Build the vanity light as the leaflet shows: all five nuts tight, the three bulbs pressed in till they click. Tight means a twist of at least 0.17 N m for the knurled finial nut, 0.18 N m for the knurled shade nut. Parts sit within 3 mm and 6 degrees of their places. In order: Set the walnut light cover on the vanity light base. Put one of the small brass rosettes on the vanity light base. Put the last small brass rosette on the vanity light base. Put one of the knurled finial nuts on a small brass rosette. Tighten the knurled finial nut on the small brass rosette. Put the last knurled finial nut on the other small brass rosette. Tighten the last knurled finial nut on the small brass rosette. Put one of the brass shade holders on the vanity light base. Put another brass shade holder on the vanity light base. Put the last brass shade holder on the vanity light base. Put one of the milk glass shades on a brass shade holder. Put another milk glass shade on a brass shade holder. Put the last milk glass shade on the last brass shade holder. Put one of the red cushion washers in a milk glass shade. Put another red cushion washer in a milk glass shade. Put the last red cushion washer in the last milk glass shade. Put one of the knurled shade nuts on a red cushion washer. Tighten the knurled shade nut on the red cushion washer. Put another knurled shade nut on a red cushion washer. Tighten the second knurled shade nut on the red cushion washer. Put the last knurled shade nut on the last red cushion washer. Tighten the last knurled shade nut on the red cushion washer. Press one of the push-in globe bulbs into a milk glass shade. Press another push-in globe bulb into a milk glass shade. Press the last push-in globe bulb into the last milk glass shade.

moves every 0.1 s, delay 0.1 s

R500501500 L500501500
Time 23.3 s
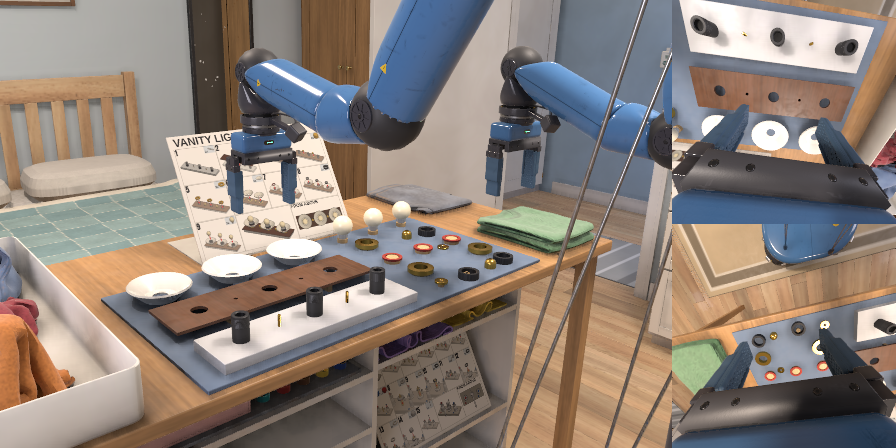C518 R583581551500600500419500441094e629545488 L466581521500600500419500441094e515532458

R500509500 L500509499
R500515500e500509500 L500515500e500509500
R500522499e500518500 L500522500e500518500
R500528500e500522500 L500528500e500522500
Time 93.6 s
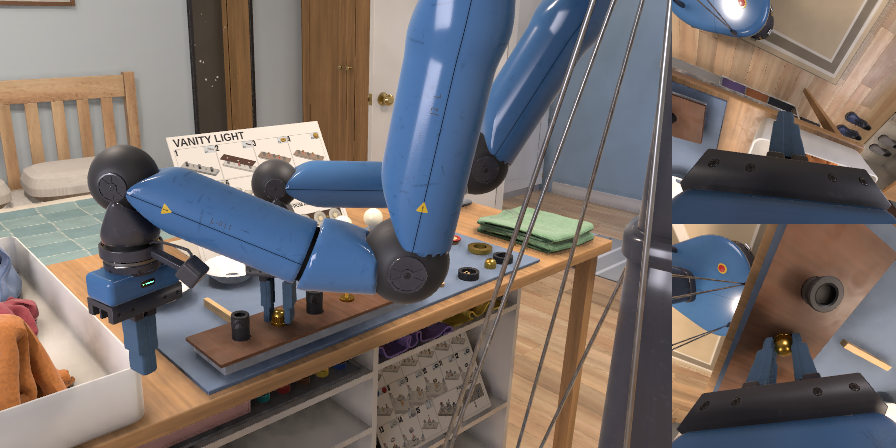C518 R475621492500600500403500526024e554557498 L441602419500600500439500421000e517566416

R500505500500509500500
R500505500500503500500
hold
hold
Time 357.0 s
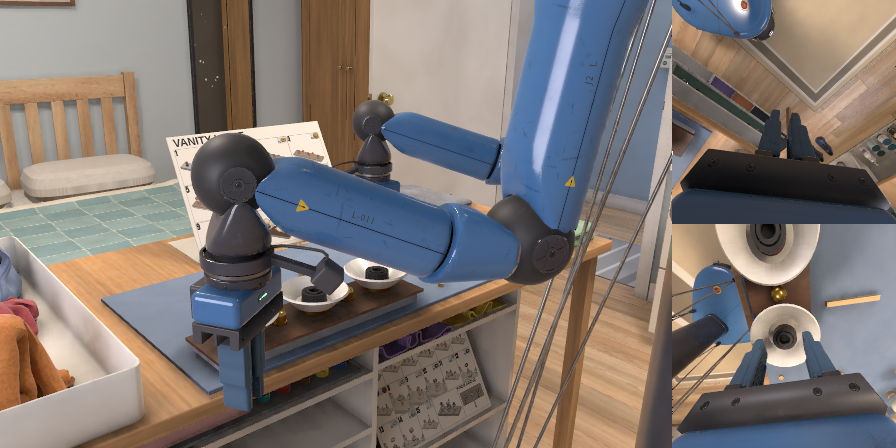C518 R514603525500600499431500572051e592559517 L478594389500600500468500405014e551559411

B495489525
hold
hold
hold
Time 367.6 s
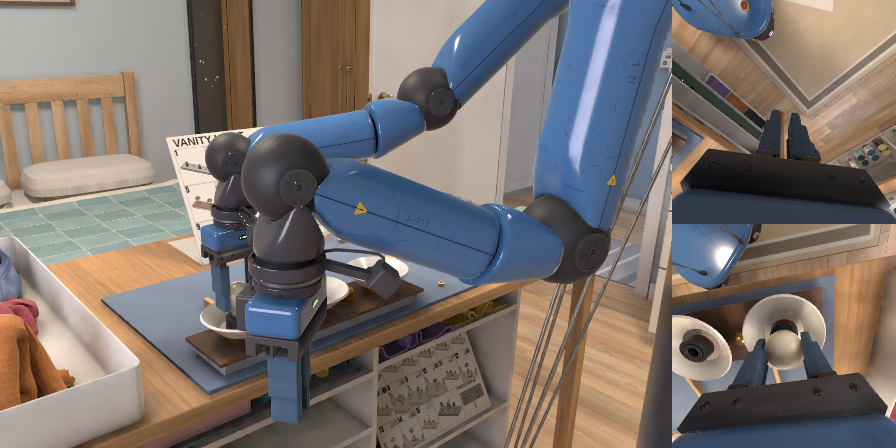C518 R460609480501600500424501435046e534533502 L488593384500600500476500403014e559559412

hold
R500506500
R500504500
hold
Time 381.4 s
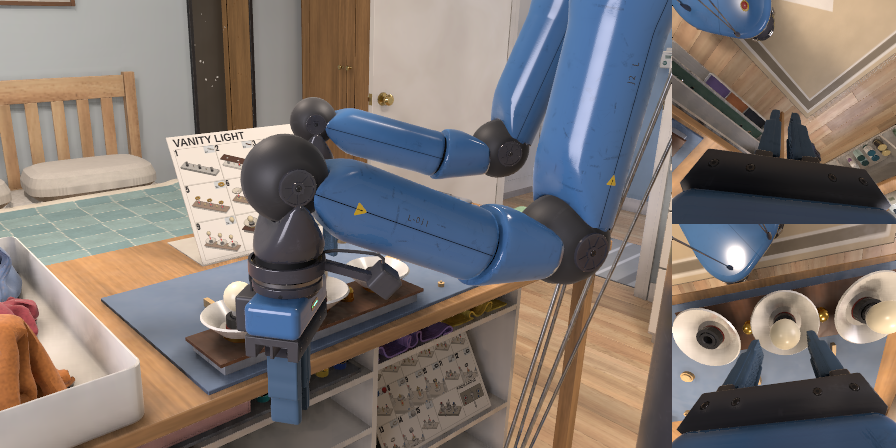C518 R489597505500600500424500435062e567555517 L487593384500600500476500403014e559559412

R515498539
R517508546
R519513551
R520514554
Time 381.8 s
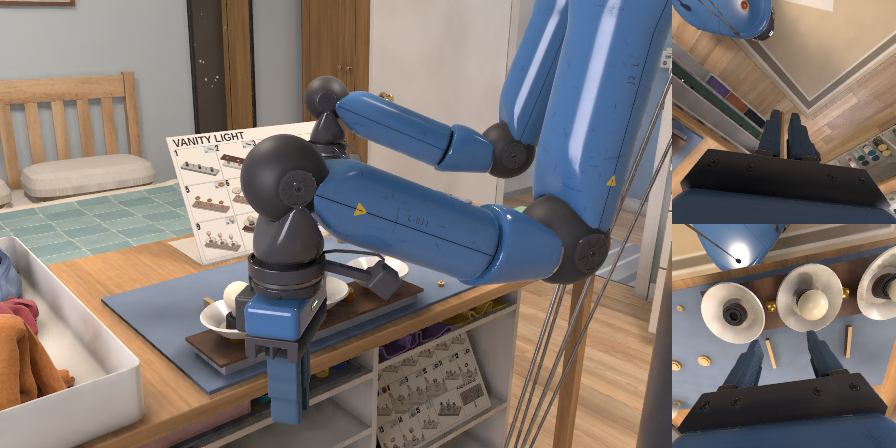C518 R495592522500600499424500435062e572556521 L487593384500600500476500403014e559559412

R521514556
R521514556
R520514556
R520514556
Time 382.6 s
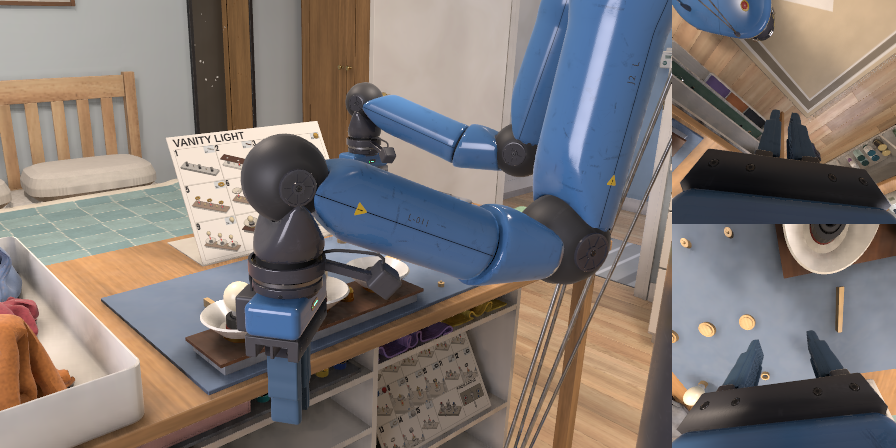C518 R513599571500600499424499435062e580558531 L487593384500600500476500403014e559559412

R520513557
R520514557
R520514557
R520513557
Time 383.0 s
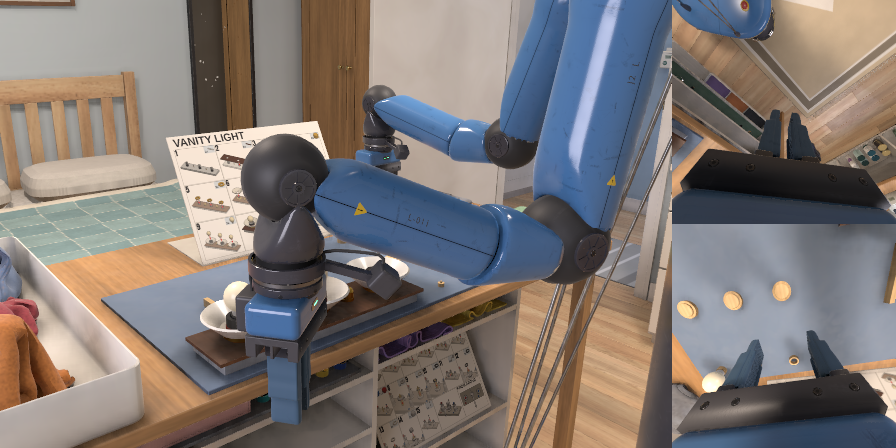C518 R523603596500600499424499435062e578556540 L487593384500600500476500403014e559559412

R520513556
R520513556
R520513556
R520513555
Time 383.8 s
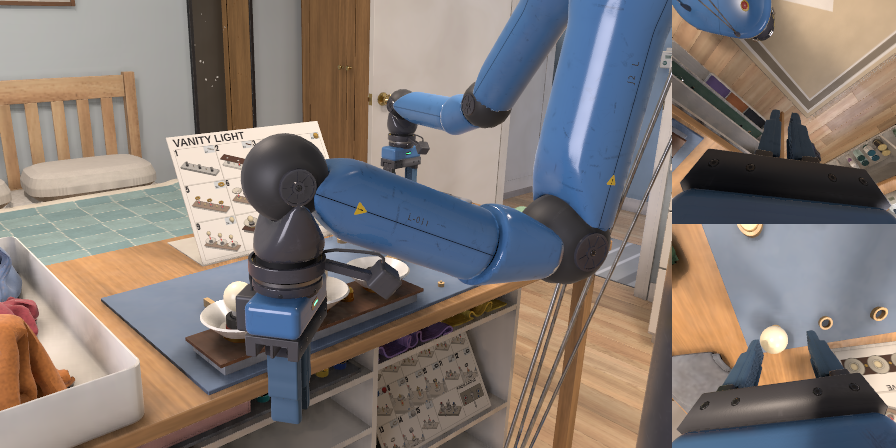C518 R539610642500600499424499435062e573541571 L488593384500600500476500403014e559559412

R503506508
hold
hold
hold
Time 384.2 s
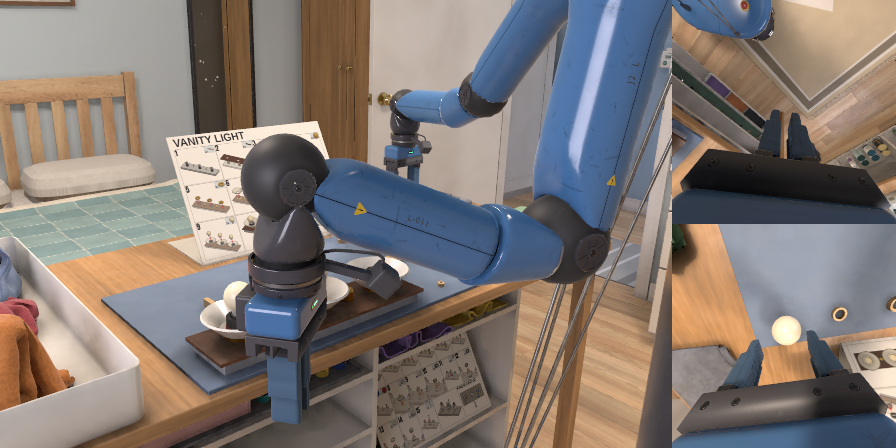C518 R541610646500600500424500435062e573538575 L487593384500600500476500403014e559559412

hold
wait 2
R499512498
R499520496
R500527496
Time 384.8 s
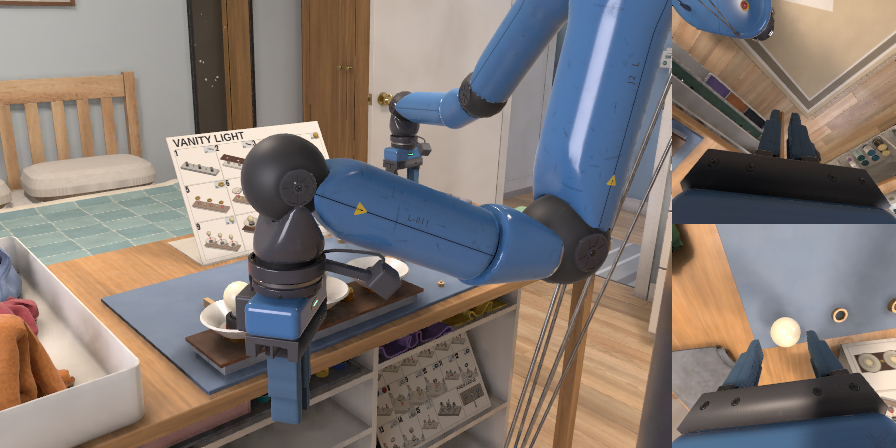C518 R541612646500600500424500435062e572538575 L488593384500600500476500403014e559559412

R500531498
R500526499
R500517500
R500511500
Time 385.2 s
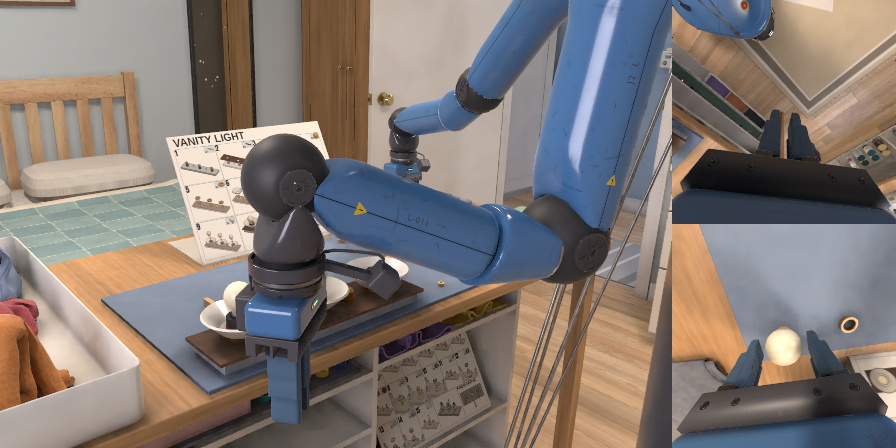C518 R541622645500600500424500435062e571536577 L487593384500600500476500403014e559559412

hold
hold
R500505500500500500460
R500506500500500500460
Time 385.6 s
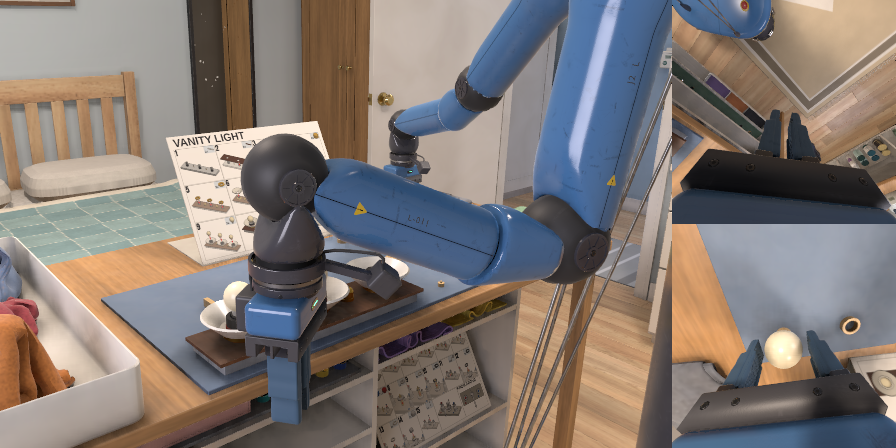C518 R541622645500600500424500435062e571535577 L488593384500600500476500403014e559559412

R500506500500500500460
R500506500500500500460
R500506500500500500490
R500506500500500500490
R500506500500500500490
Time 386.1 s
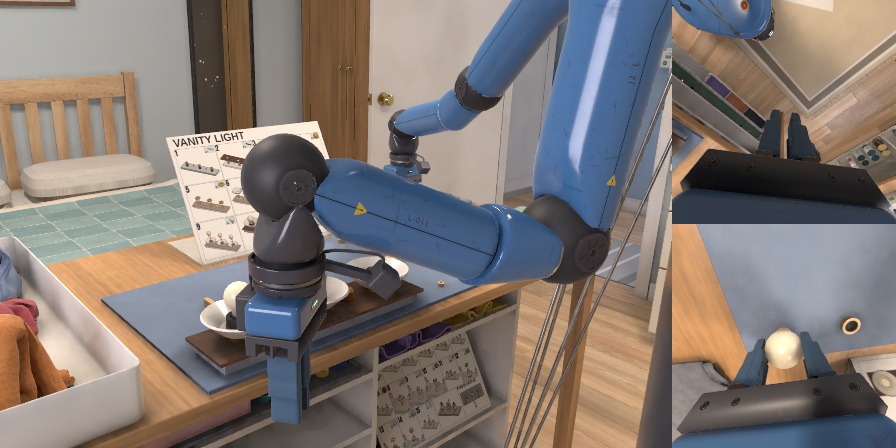C518 R541622645500600500424500435046e571535577 L488593384500600500476500403014e559559412

hold
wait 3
R500498499
R500490497
R498482490
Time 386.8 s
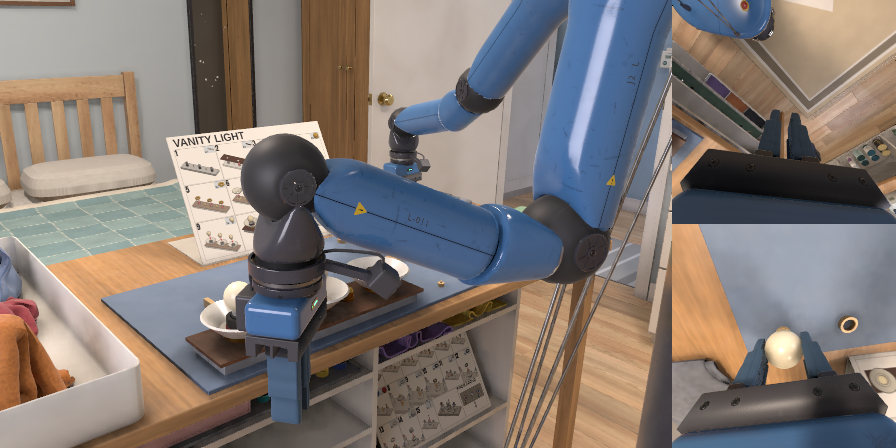C518 R540620645500600500424500435046e571536576 L487593384500600500476500403014e559559412

R495478479
R492485465
R489495455
R487500447
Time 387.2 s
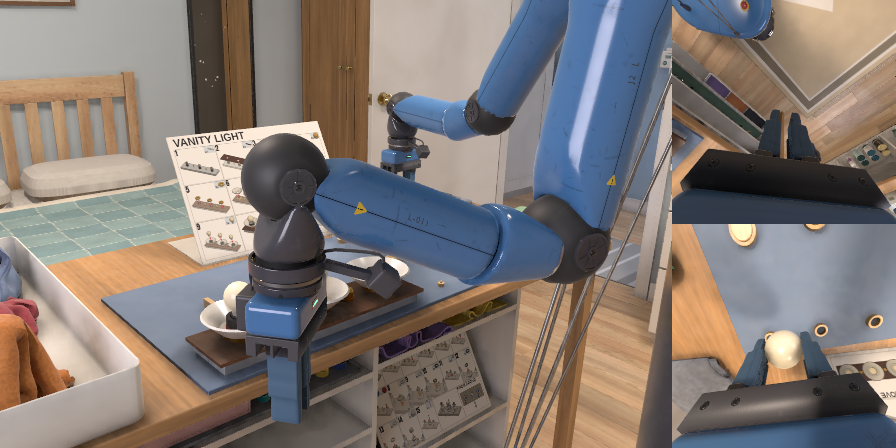C518 R538610633500600500424500435046e574545565 L488593384500600500476500403014e559559412

R486501442
R485501440
R485501440
R486501440
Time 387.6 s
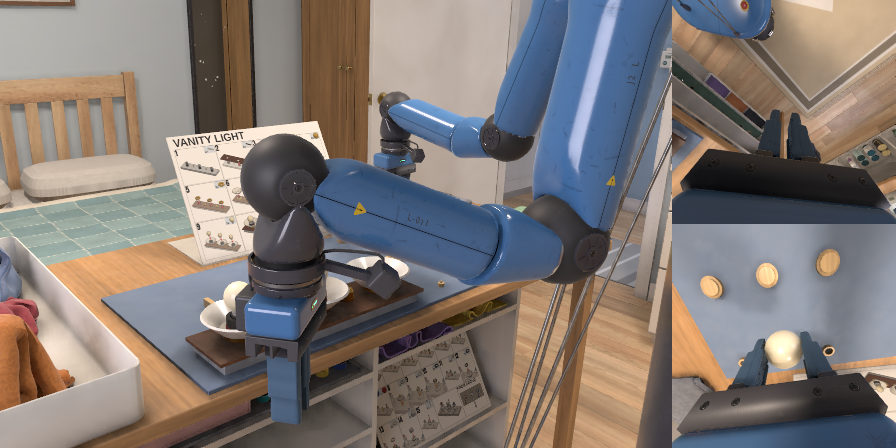C518 R531607608500600501424501435046e578554546 L487593384500600500476500403014e559559412

R486501440
R485501440
R485501440
R485501440
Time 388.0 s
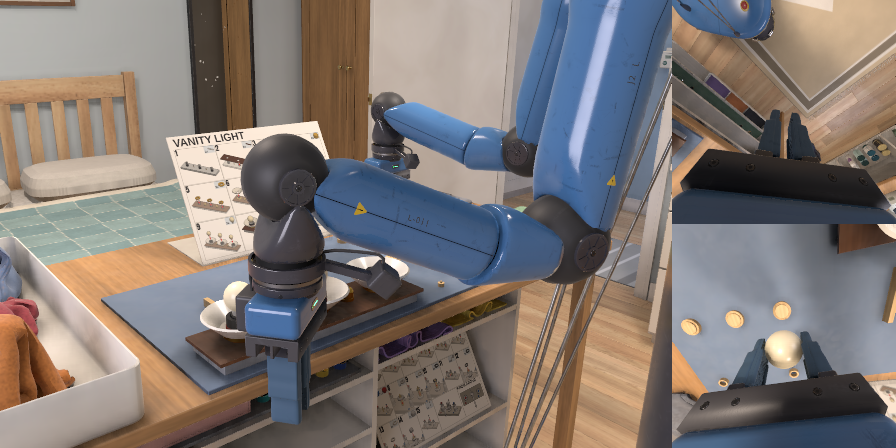C518 R525605581500600501424501435046e585558531 L488593384500600500476500403014e559559412

R485501440
R485500440
R486501442
R487502447
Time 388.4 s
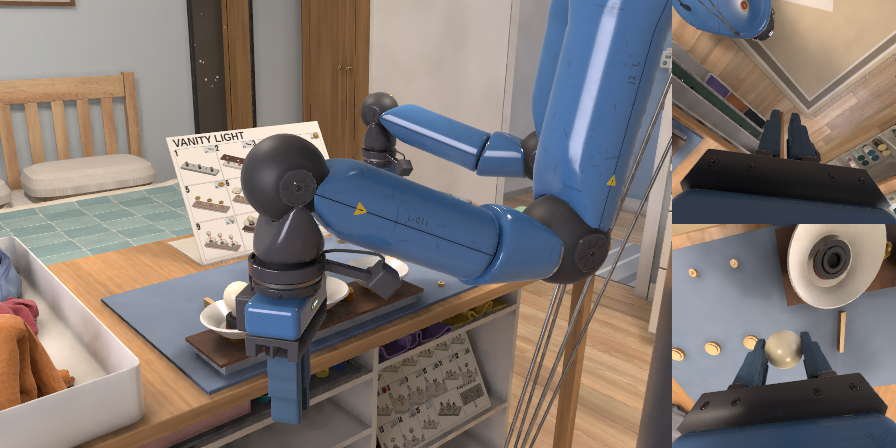C518 R519602555500600501424501435046e590559524 L488593384500600500476500403014e559559412

R489502454
R490503463
R493506473
R496510484
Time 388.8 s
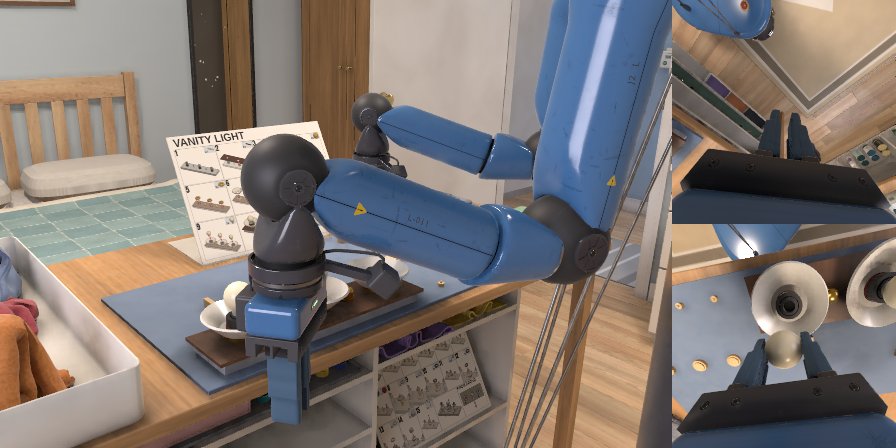C518 R514601536500600500424500435046e591559522 L487593384500600500476500403014e559559412

R498513493
R499511497
hold
hold
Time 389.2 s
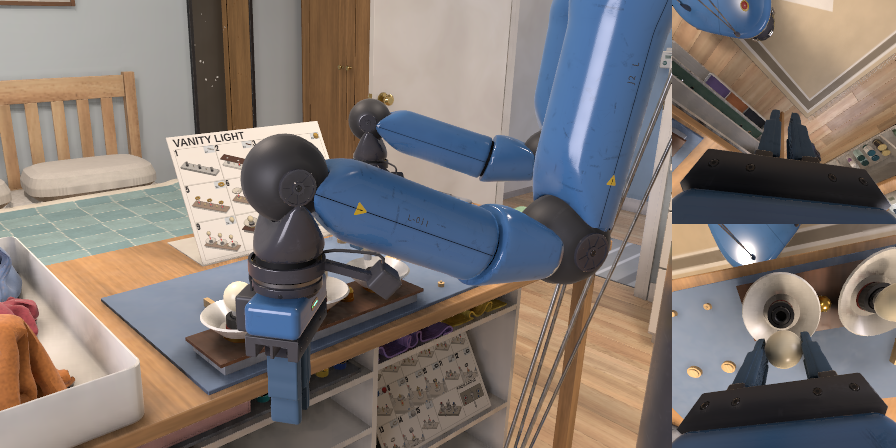C518 R513603533500600500424500435046e591559522 L487593384500600500476500403014e559559412

hold
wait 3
R505507495
R509509490
R510511488
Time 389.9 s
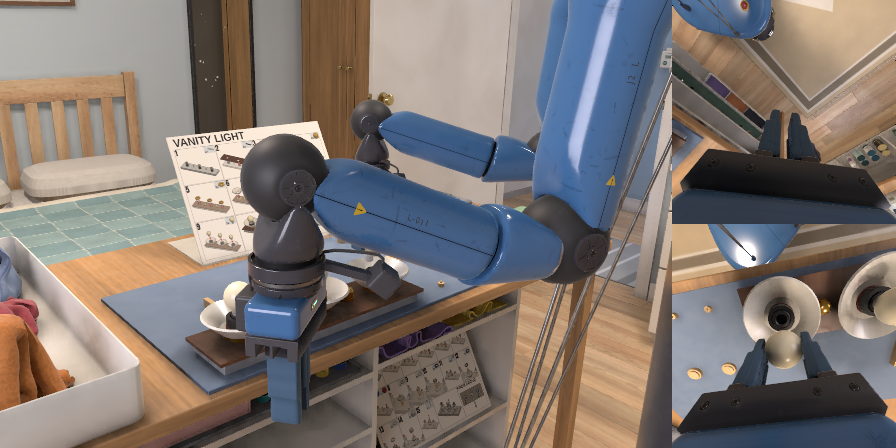C518 R515603532500600500424500435046e592559521 L487593384500600500476500403014e559559412

R509513489
R506515494
R502516499
R500515500
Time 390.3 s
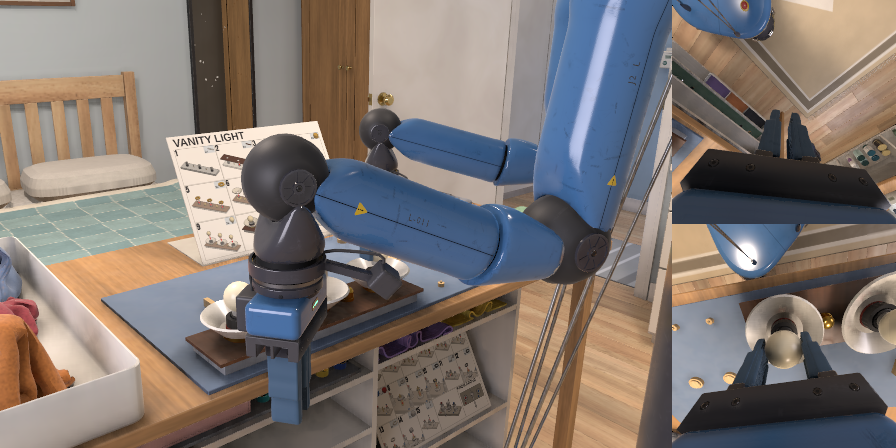C518 R518607528500600500424500435046e597560521 L488593384500600500476500403014e559559412

R500513500
R500510500
hold
hold
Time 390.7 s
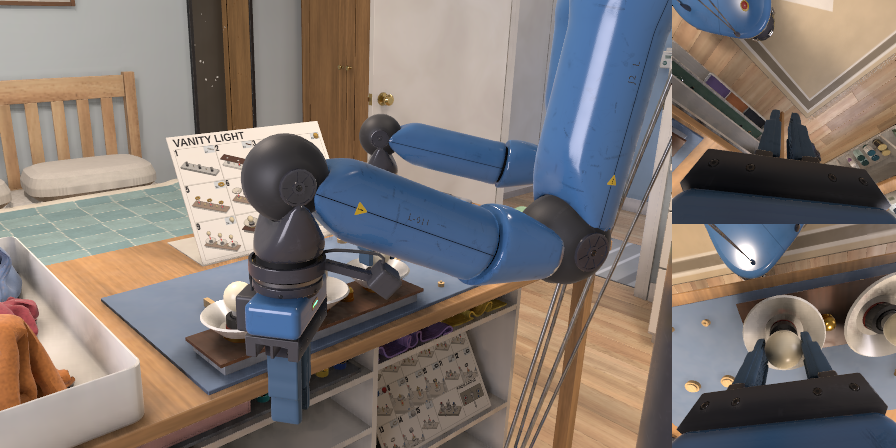C518 R518609528500600500424499435046e597560521 L488593384500600500476500403014e559559412

hold
R500506500
R500504500
hold
hold
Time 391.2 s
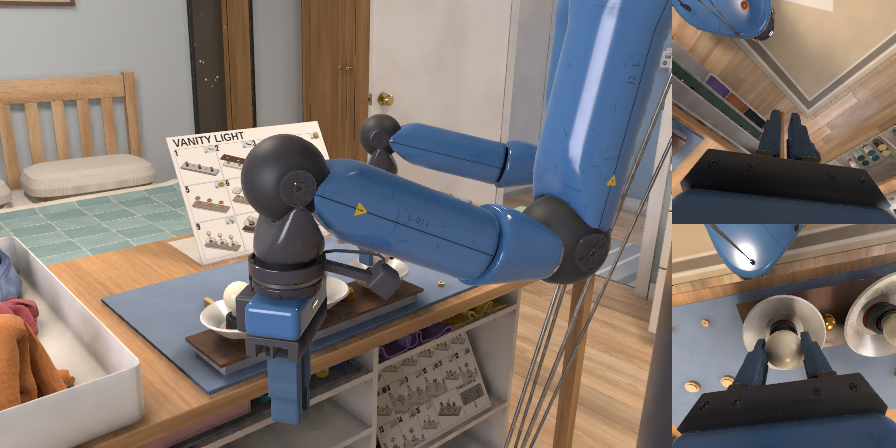C518 R518609528500600500424499435046e597560521 L487593384500600500476500403014e559559412

hold
R500504500501500500516
hold
hold
hold
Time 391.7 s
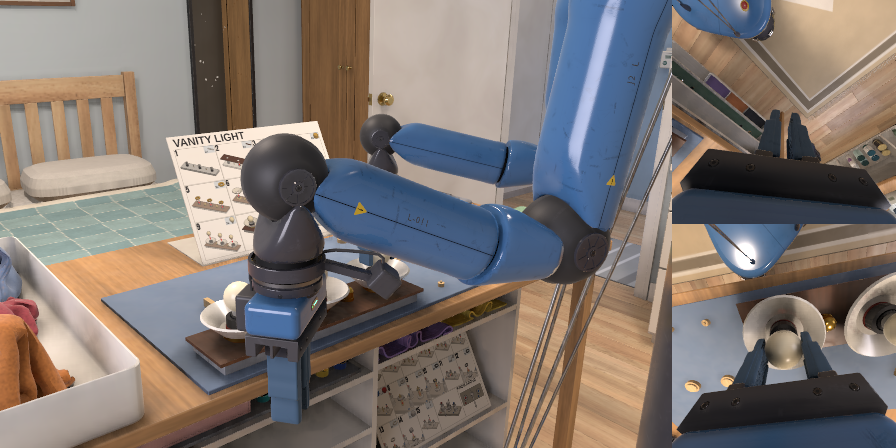C518 R518609528499600500424499435046e597560521 L487593384500600500476500403014e559559412

hold
hold
hold
hold
R500499500
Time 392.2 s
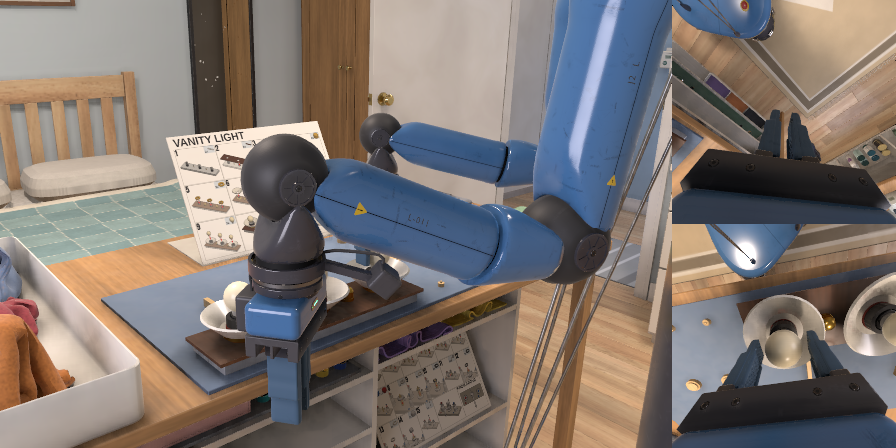C518 R518608528500600500424500435062e597560521 L487593384500600500476500403014e559559412

R500491500
R499481500
R496475501
R486479502
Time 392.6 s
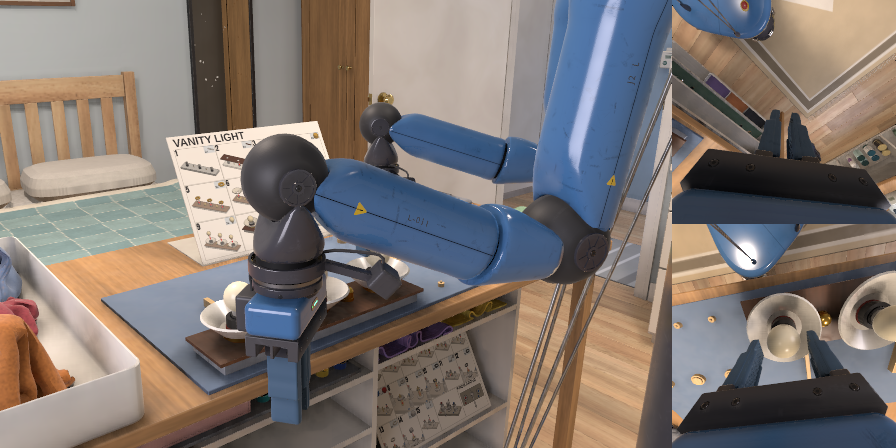C518 R517602528499600500424500435062e596560521 L488593384500600500476500403014e559559412

R475488503
R468498507
R467506514
R475510524
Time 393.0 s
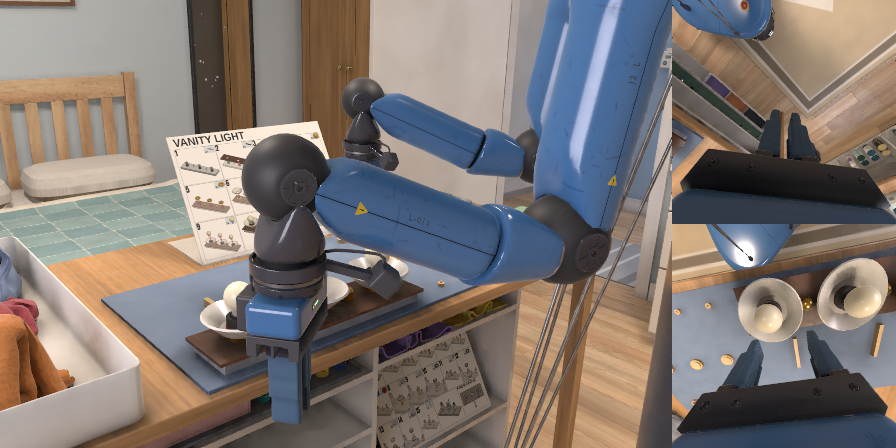C518 R510593529499600500424500435062e584559522 L488593384500600500476500403014e559559412

R485510531
R492513531
R496516525
R498518514
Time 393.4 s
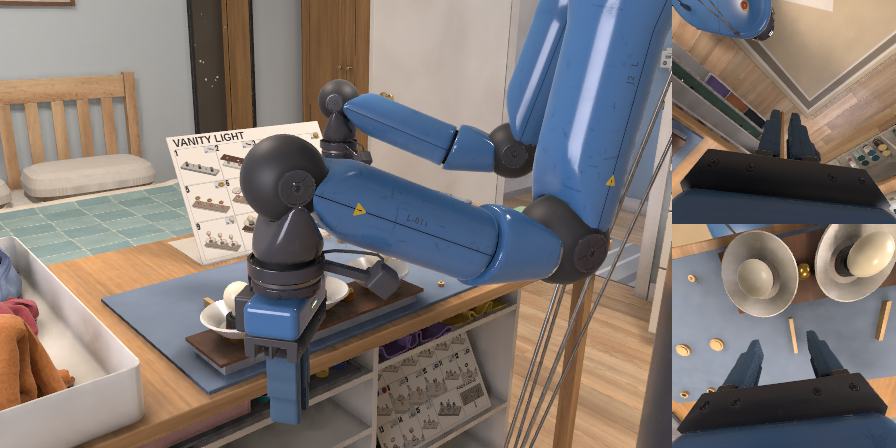C518 R499596542500600500424500435062e575557525 L487593384500600500476500403014e559559412

R499517505
R500512500
hold
R500506500
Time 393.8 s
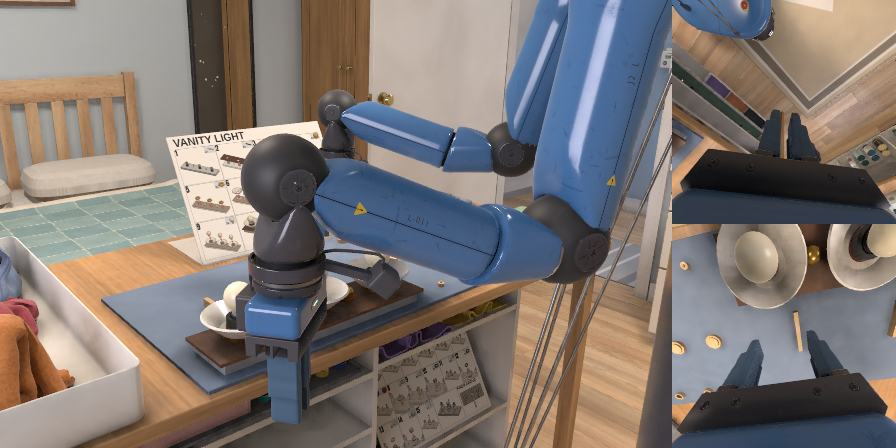C518 R499600546500600500424500435062e575557526 L487593384500600500476500403014e559559412

hold
hold
hold
hold
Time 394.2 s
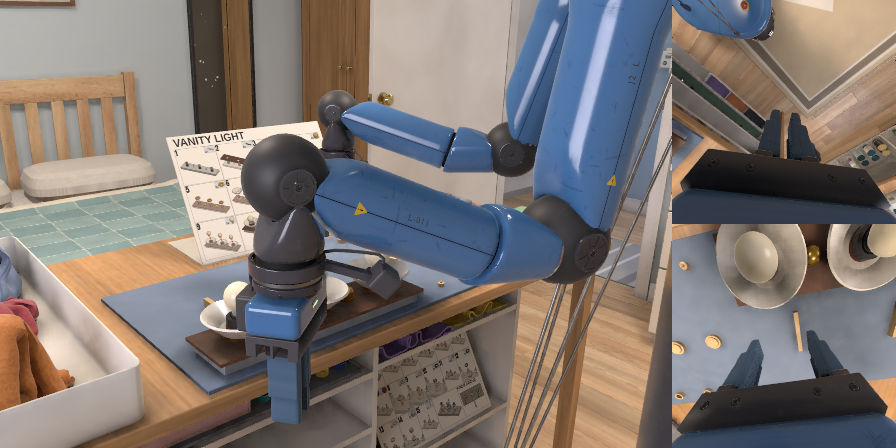C518 R499600546500600500424500435062e575557526 L488593384500600500476500403014e559559412

hold
hold
hold
hold
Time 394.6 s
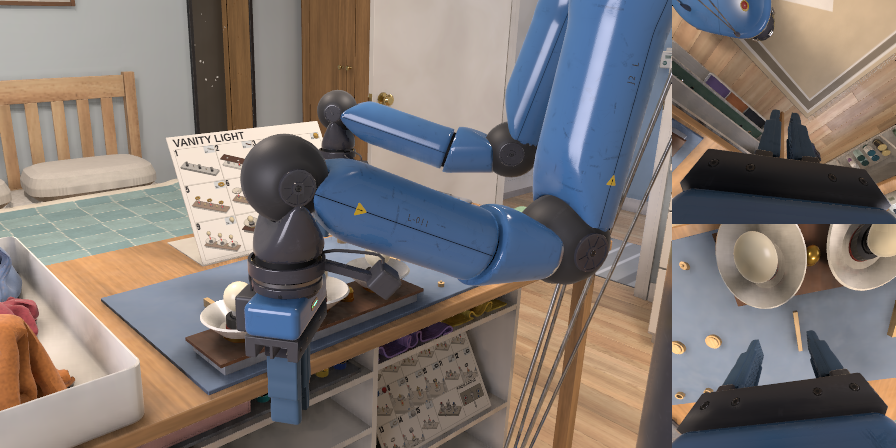C518 R499600546500600500424500435062e575557526 L487593384500600500476500403014e559559412

hold
hold
hold
hold
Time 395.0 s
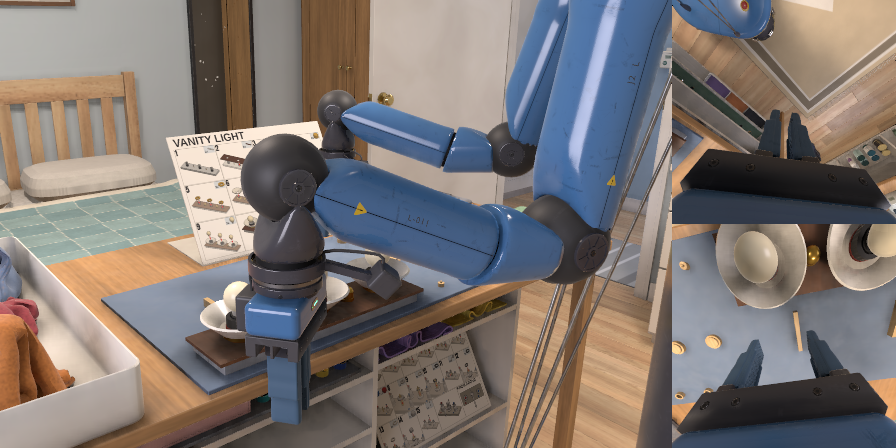C518 R499600546500600500424500435062e575557526 L487593384500600500476500403014e559559412

done
